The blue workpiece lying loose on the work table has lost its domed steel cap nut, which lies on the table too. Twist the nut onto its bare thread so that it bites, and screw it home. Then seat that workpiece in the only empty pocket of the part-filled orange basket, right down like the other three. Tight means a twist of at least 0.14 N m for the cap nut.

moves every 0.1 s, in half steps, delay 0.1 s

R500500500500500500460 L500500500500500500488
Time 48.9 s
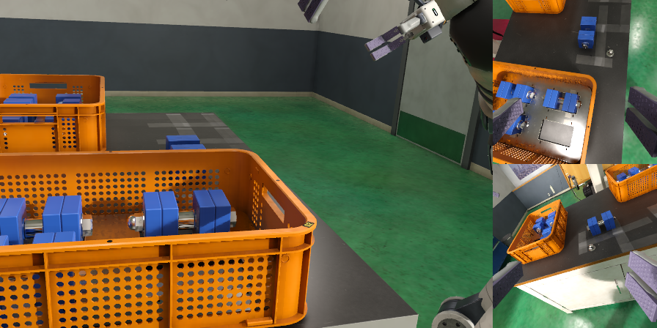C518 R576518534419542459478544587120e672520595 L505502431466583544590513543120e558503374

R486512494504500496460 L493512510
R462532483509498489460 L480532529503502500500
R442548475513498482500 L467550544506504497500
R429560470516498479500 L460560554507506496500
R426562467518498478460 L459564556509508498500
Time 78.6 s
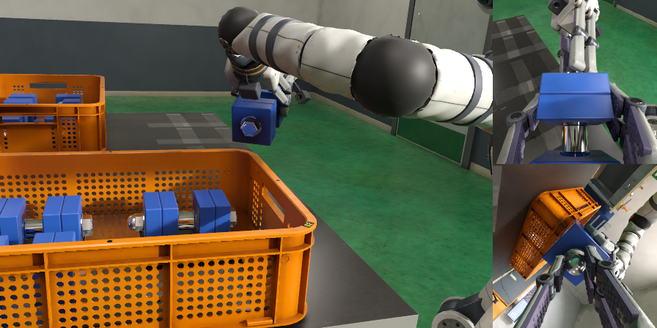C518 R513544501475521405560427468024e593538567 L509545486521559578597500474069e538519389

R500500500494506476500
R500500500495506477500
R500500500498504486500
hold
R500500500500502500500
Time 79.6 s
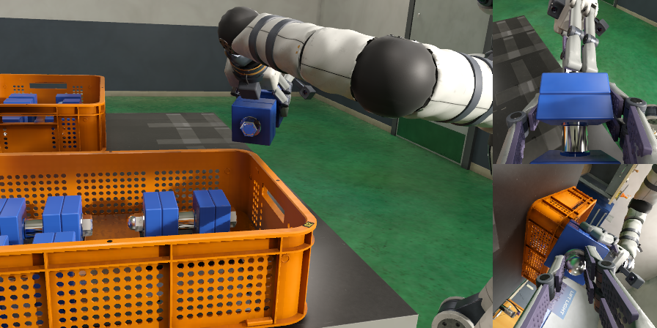C518 R513544501475521406546417469024e593537568 L509545486521558578597500474069e538519389

R500500500
hold
R500500500501500499500
R500500500503498506500
R500500500511490544500
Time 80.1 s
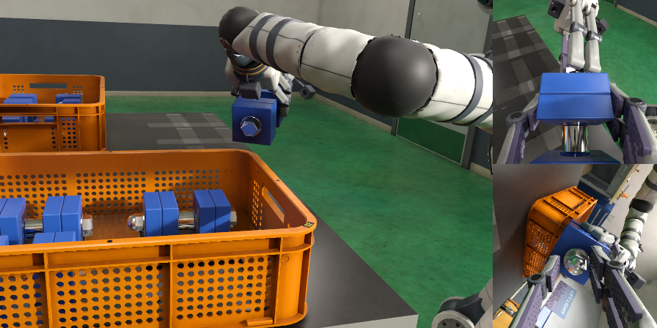C518 R512545501475522406547418468038e593537568 L509545486521559578597500474069e538519389

R501500499522482583500
R501500499528478602500
R500498500528476607500
R500498500527476606500
R500500500528478604500
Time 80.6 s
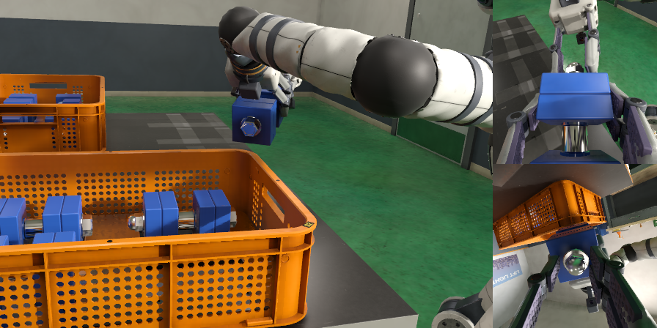C518 R512544501474521406596494473038e593542567 L509545486521559578597500474069e538519389

R501500499530478606500
R501500499528476604500
R500500500527476606500
R500500500527476606500
R500498500528476607500
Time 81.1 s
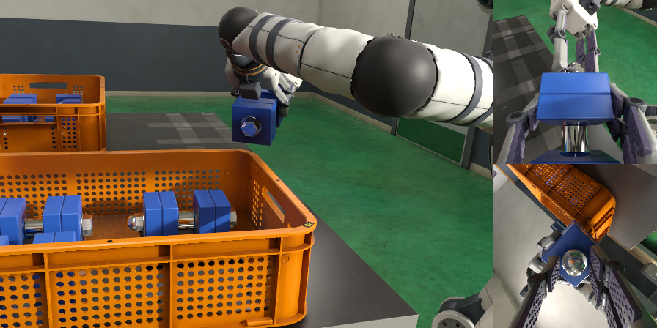C518 R512544501475520405557582502038e593546564 L509545486521559578597500474069e538519389

R500500500528478604500
R500500500528478604500
R501500499528476607500
R500500500528476607500
R500500500528476604500e500494500
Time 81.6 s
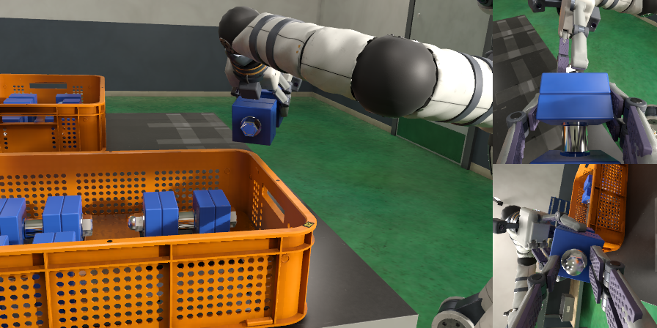C518 R512544501476520405453583530038e592549562 L509545486521559578597500474069e538519389

R501500499528476607500
R500500500528478607500e500496503
R500500500527478606500
R500498500527478597462
R500500500517486563500
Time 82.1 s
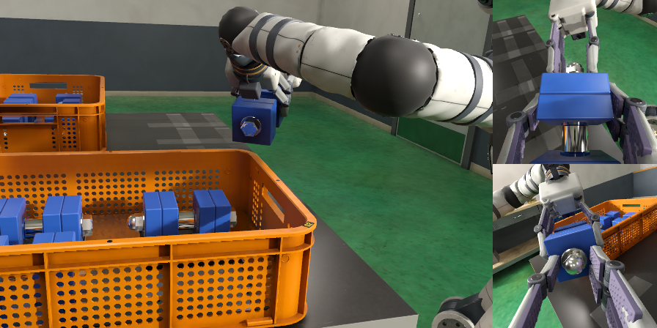C518 R512544501476521405404509526038e592549561 L509545486521559578597500474069e538519388

hold
hold
R501500499500500500500
R500500500
hold
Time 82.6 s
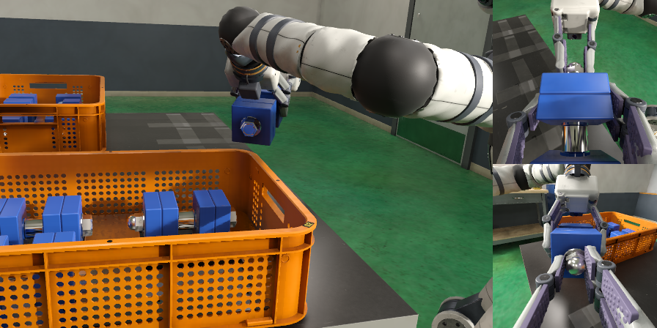C518 R513544501476520405403498524024e592549561 L509545486520559578597500475069e538519388

hold
R500500500495504480500
R500500500490508460500
R499500501489510453500
R499500501489512453500
R500500500489512453500
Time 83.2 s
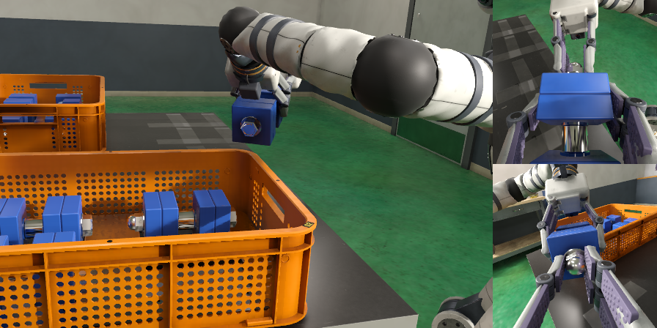C518 R513544501476520405408526528024e592548562 L509545486520559578597500475069e538519388

R500500500486512453500
R499500501486512453500
R499500501489510453500
R499502501489510453500
R500502500489512453500
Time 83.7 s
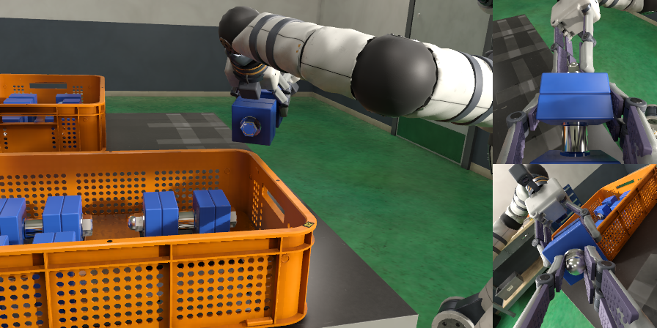C518 R513544501476520405434569531024e592547563 L509545486520559578597500475069e538519388

R499502501488512454500
R499500501488512454500
R499500501489512453500
R499500501489512453500
R499502501489512453500
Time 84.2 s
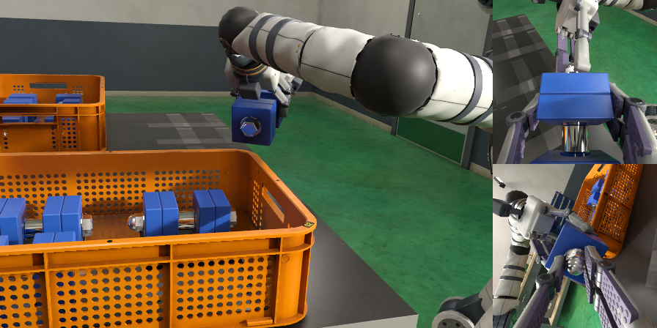C518 R513544501476520405473593526024e593546564 L509545486521559578597500474069e538519389

R499502501489512453500
R499500501489512453500
R499500501489512453500
R500502500488512451500
R500502500489512453500
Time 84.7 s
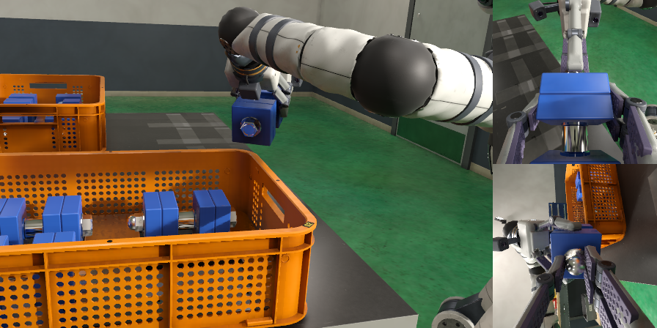C518 R513544501475520405518597515024e593544565 L509545486521559578597500474069e538519389

R499502501489512453500
R499500501489510453500
R499502501489510453500e500482506
R500502500489510456500
R500502500493510466500
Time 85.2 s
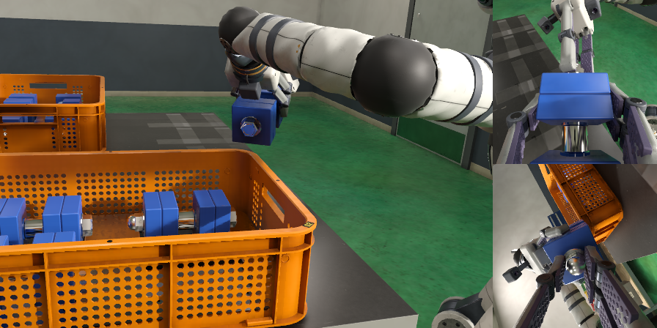C518 R512544501475519405558581501024e593541566 L509545486521559578597500474069e538519389

R500500500497506479500
R500502500496504484500e499504499
R500502500496504484500
R500502500496504484500
R500500500496504484500e499504499
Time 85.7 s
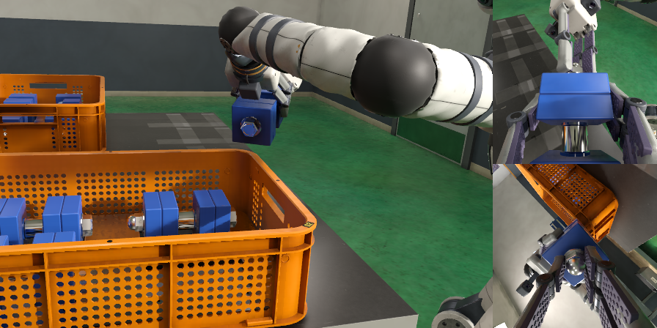C518 R512544501475520405571571496024e593541567 L509545487521559578597500474069e538519389

R500502500498504486500
R500502500498504486500
R500502500496504484500
R500500500496504484500
R500500500498504486500
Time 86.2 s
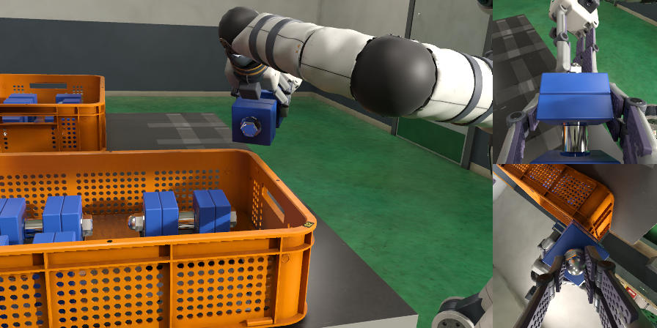C518 R512544501474520405581558490024e593541567 L509545486521559578597500474069e538519389

R500502500496504484500
R500502500493506471500e501504499
R500500500490510460500
R500500500488510454500
R500502500489510453500
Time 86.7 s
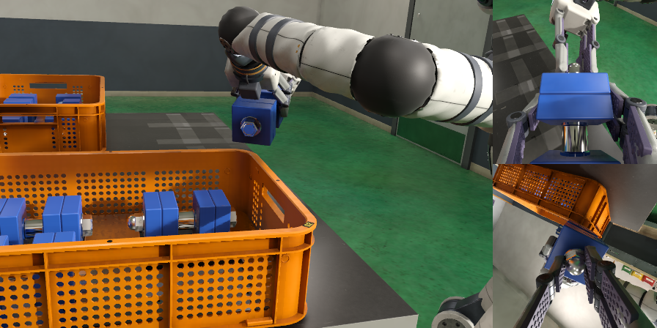C518 R512544501475520405593531482024e593541567 L509545487521559578597500474069e538519389

R500502500489512453500e500504500
R500502500489512453500
R500500500488512454500
R500500500488512454500
R500500500488512454500e500504500
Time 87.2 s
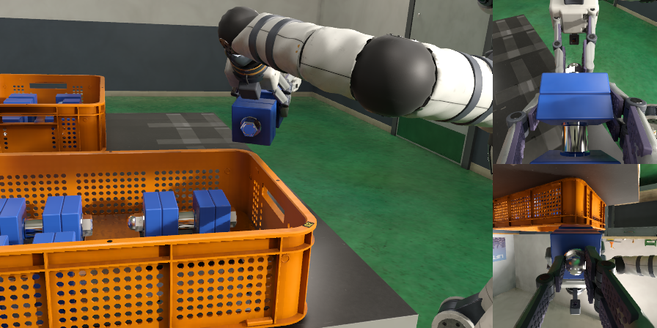C518 R512544501474521406596491472024e593540567 L509545486521559578596500474069e538519389

R500500500488510454500
R500502500488510454500
R500500500488512454500
R500500500489512453500
R500500500489512453500
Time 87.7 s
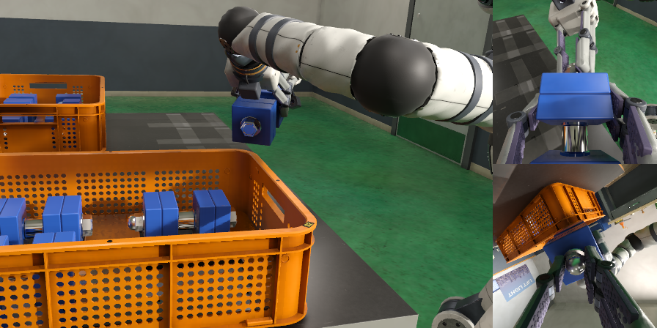C518 R513544501475521406579448467024e593539567 L509545486521559578596500474069e538519389

R500500500488512454500
R500500500489510458500
R500500500494506473500
hold
hold
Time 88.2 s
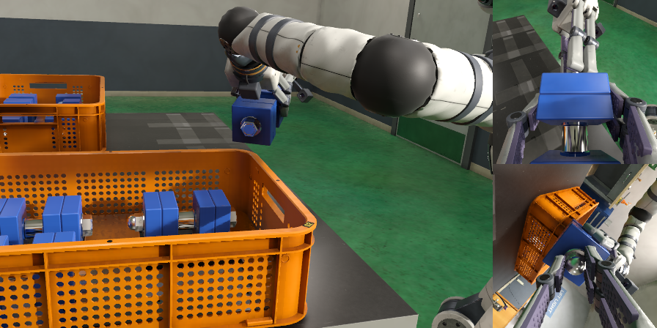C518 R512545501475521405554422469024e593537567 L509545486521559578597500474069e538519389

R500500500501502501515
R500500500501502501514
hold
hold
R500500500501500499500
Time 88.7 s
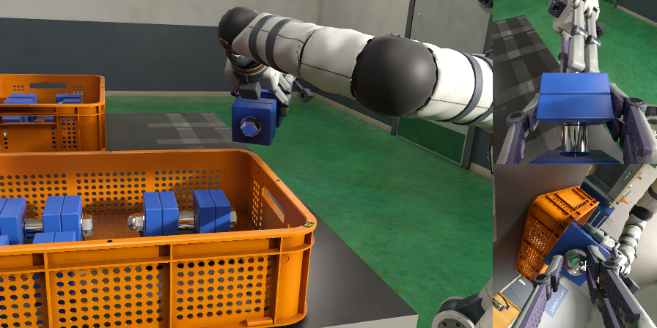C518 R512545501475521406555423468038e593538568 L509545486521559578597500474069e538518389

hold
R500498500502498509500
R500498500511490544500
R500500500522482583500
R500500500527478603500
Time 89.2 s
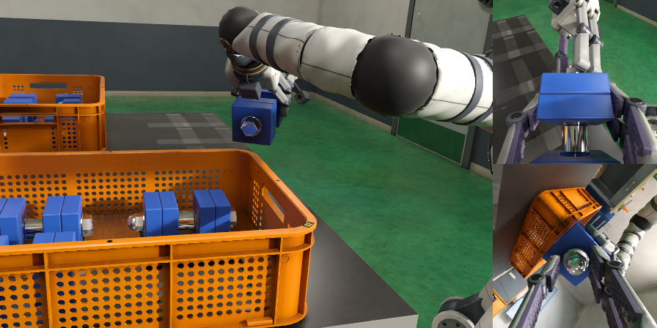C518 R512544501475521406578447467038e593539567 L509545486521559578597500474069e538518389

R501500499528478604500
R501500499530476606500
R500500500528476607500
R500500500527476606500
R500500500528478604500
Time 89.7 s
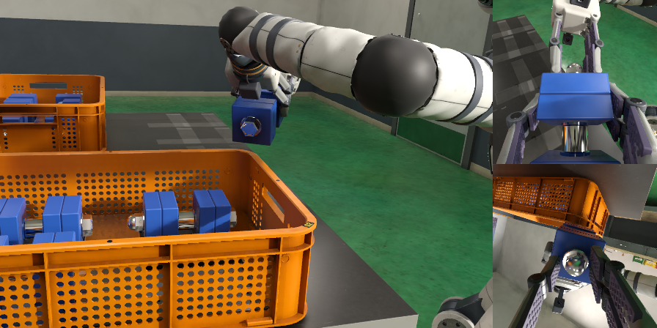C518 R512544501475520405589544486038e593544565 L509545486521559578597500474069e538518389

R500500500528478604500
R500498500528476607500
R500500500528476607500
R500500500527478606500
R501500499528476604500
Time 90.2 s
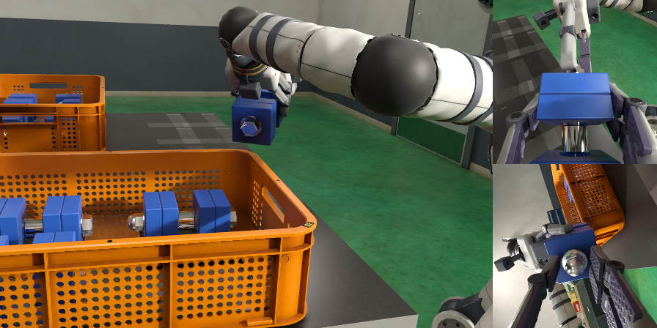C518 R512544501475520405511598517038e592548563 L509545486521559578597500474069e538518389

R501500499530476606500
R500500500528478604500e499498501
R501500499527476606500
R500500500528476607500e499498499
R500500500528476607500e499494501
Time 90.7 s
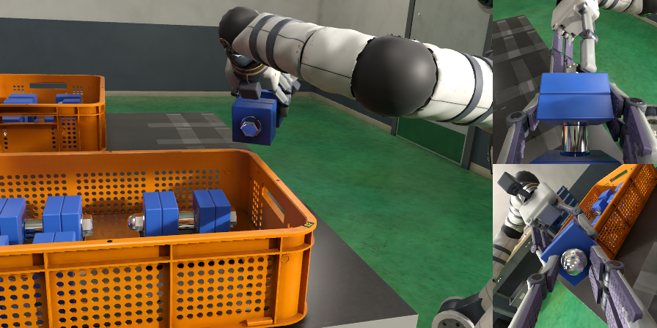C518 R512545501476520405416545531038e592549562 L509545486521559578597500474069e538519389

R500500500530476606500
R501498501527478597462e500494503
R500500500516486562500
R500500500
R500500500500500503500
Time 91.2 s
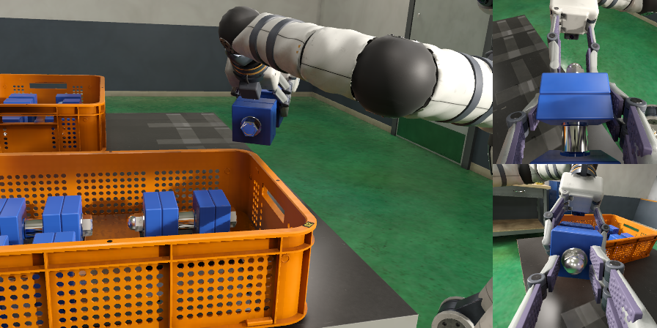C518 R512545501476521405403488521027e592547562 L509545486521559578597500475069e538519389

hold
hold
hold
hold
R500500500495506480500
R500500500490510460500
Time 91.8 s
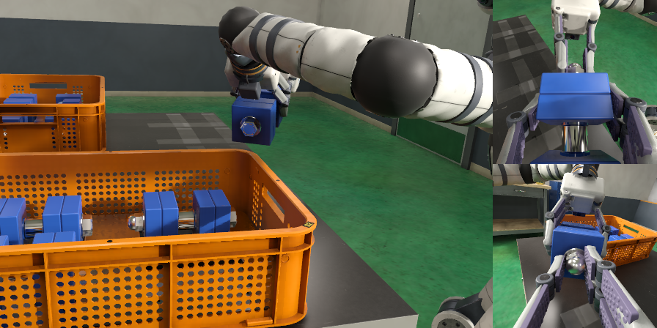C518 R512544501476521405403489522024e592548562 L509545486520559578597500475069e538519388

R499500501488510454500
R499500501488510454500
R499500501488512454500
R500500500488512454500
R499500501488512454500
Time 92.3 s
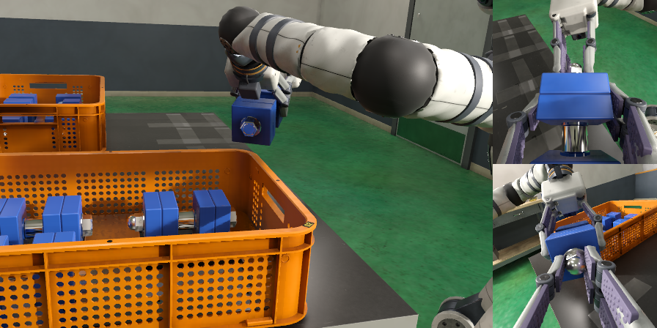C518 R513544500476520405412537530024e592546563 L509545486521559578597500475069e538519389

R499500501489512453500
R499500501489512453500
R499500501488512454500
R499502501488512454500
R499500501488512454500
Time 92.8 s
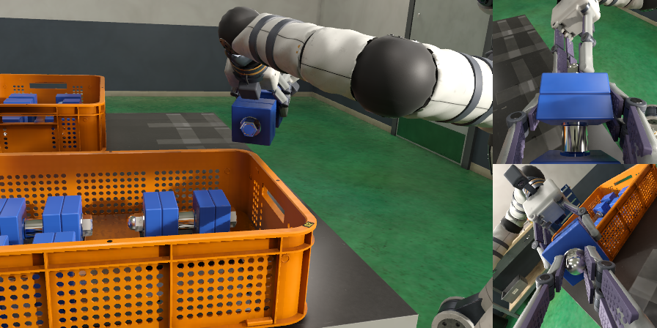C518 R513544500476520405439573530024e592545564 L509545486521559578597500475069e538519389

R499500501489512453500
R499500501489512453500
R499502501488512454500
R499502501488512454500
R499500501489512453500
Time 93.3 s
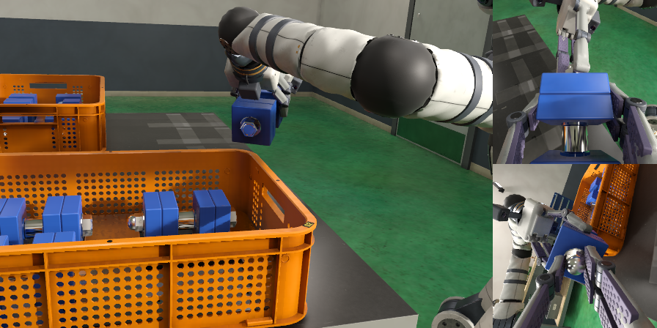C518 R513544500475519405478595525024e593544565 L509545487521559578597500475069e538519389

R499500501489510456500
R499502501493508466500
R499502501495506477500
R500502500498506483500
R500500500498504486500
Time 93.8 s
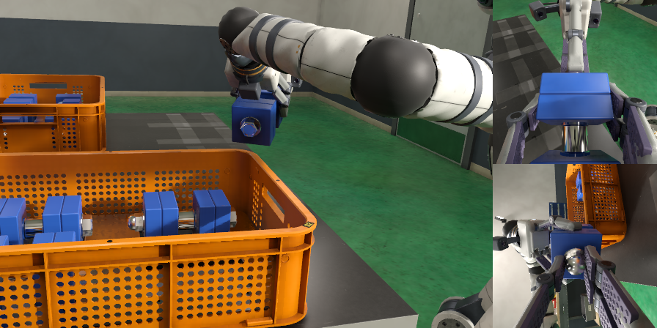C518 R512544500475519405508598518024e593542566 L509545486521559578597500475069e538519389

R499502501498504486500
R499502501496504484500
R499502501496504484500
R499502501496504484500
R500502500496504484500
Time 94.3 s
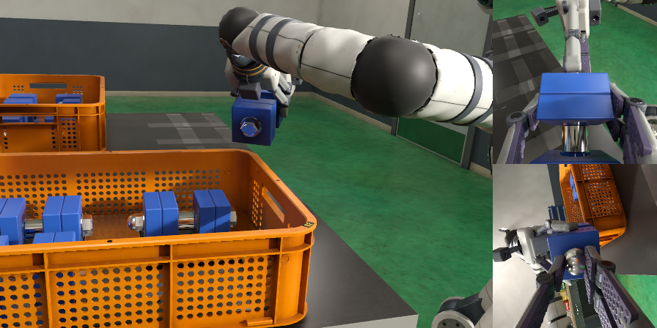C518 R512544500475519405522597514024e593542566 L509545487520559578597500475069e538519389

R500500500498504486500
R500500500499504484500
R499502501498504483500
R499502501496504484500
R500502500498504486500
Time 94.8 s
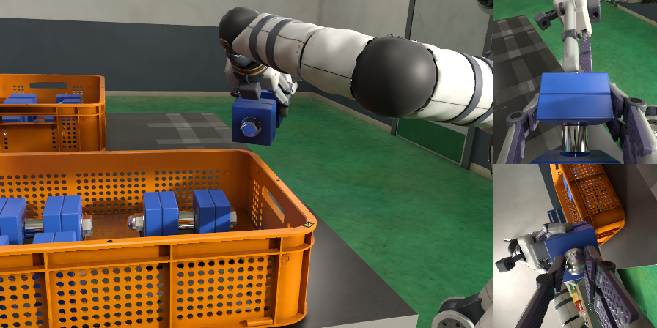C518 R512544500475519405535593510024e593541566 L509545487520559578597500475069e538519389

R500502500498506486500
R500502500496504484500
R499502501496504484500
R500502500497504481500
R500502500494508470500e500504500
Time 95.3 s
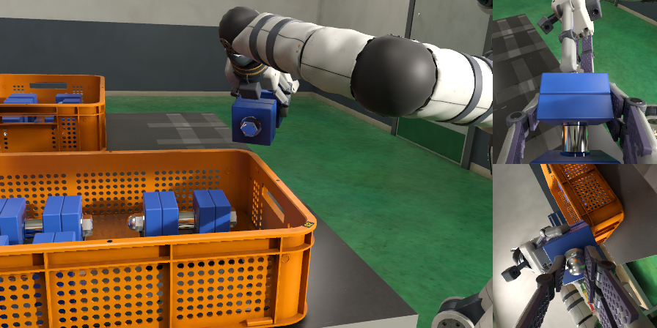C518 R512544500475519405550587505024e593540567 L509545487521559578597500475069e538519389

R500502500490510460500
R500502500489510456500e501506499
R500502500488510454500
R500502500489510453500
R500502500489510453500e500500500
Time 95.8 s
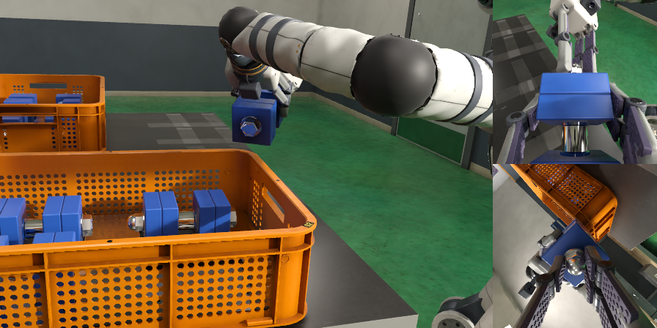C518 R512544500475520405577563492024e593541567 L509545486521559578597500474069e538519389

R500502500489510453500
R500502500489510456500
R500500500491508467500
R500502500495506477500
R500502500498504483500
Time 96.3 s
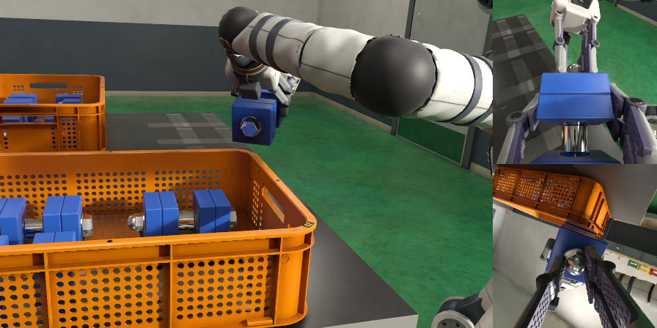C518 R512544500474520405593530481024e593540567 L509545487521559578597500474069e538519389

R500502500496504484500e501506499
R500502500496504484500
R500502500495504483500
R500502500493508471500e501502501
R500500500490510460500
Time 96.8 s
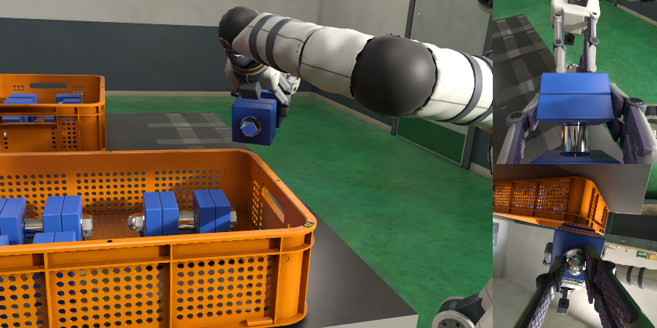C518 R512544500475520405596513477024e593541567 L509545487521559578597500474069e538518389

R500500500489510456500
R500502500488510454500e500504500
R500500500488512454500
R500500500489512453500
R500500500489510453500
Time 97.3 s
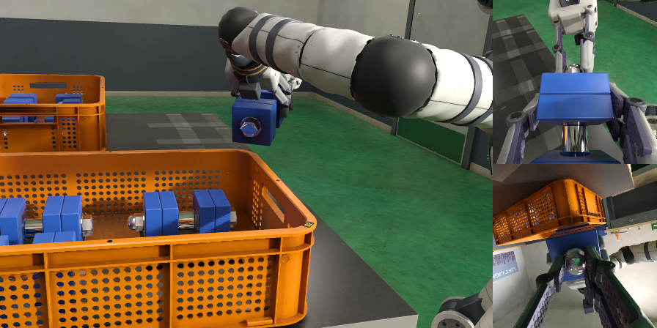C518 R512544500475521406590470469024e593540567 L509545486521559578596500474069e538519389

R500502500489510456500
R500500500493508469500
R500500500495506480500
R500500500496506484500
R500500500496504484500
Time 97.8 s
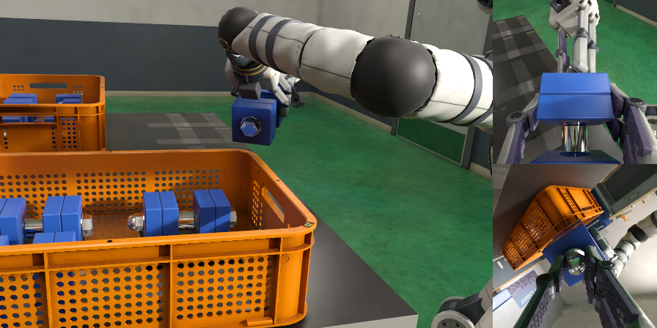C518 R512544500475521406574441467024e593538567 L509545486521559578596500474069e538519389

R500500500496504484500
R500500500497506481500
R500500500494508473500
R500500500492508464500
R500500500495506474500
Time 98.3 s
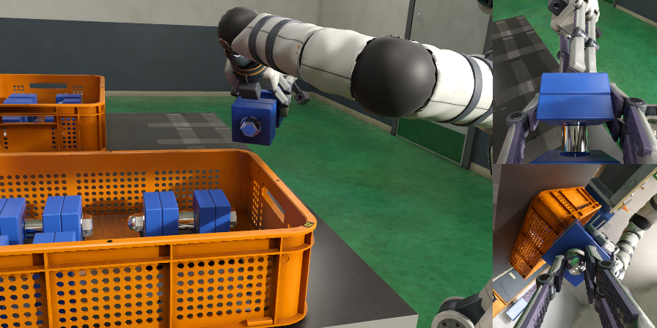C518 R512545500475521405560426468024e593537567 L509545486521559578597500474069e538519389

R500500500499504490500
hold
hold
R500500500501500501515
R500500500501500501514
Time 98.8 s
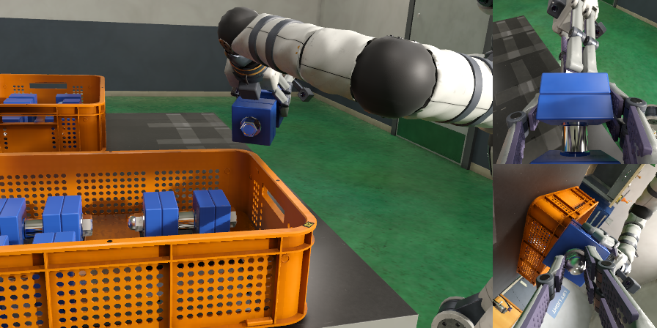C518 R512544500475521405553421469024e593537567 L509545486521558578597500474069e538519389

hold
R500500500501502499500
hold
hold
R500500500506494524500
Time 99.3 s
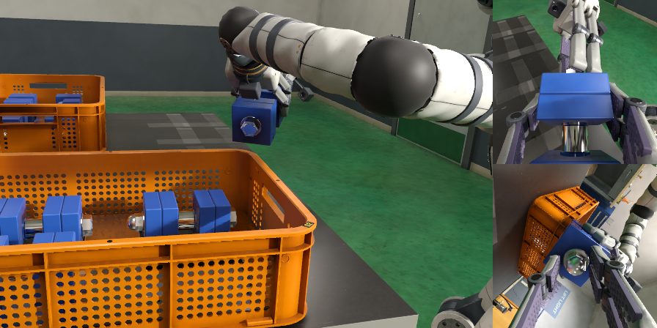C518 R512545500475522406552421468038e593537568 L509545486521559578597500474069e538519389

R500500500517486566500
R500500500526480596500
R500500500528476604500
R501500499528476607500
R500498500528476607500
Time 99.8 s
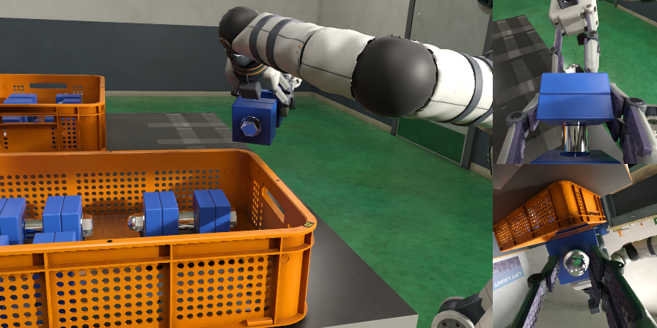C518 R512545500474521406597502474038e593541566 L509545486521559578597500474069e538519389

R500500500528476607500
R501500499528476607500
R500500500528478607500
R500500500528478604500
R501500499528476604500
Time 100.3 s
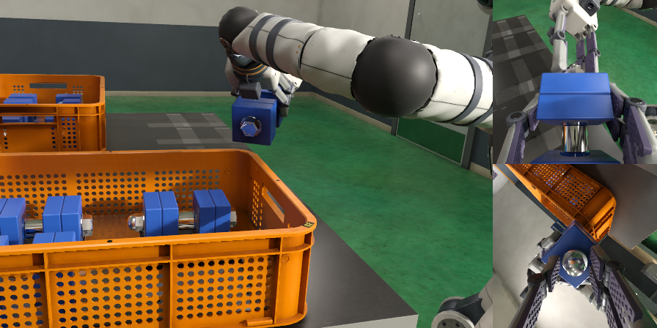C518 R512545500474520405551586505038e593546564 L509545486521559578597500474069e538519389

R501500499528476607500
R500500500528476607500
R500498500528476604500
R500500500527476606500
R500500500528476607500e501498499
